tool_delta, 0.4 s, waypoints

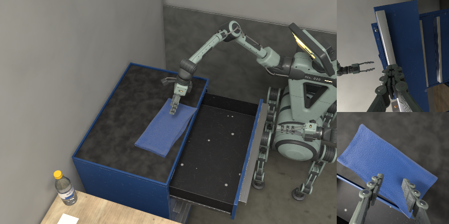R -25 1268 1136, -29 95 -9, 8 11 99, 46. L 492 1408 1102, -93 17 32, 17 98 -6, 0. Camera 1535, -3 75 66, 100 4 0

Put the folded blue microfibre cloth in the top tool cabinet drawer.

R498585477496493545497 L500500500500500500500
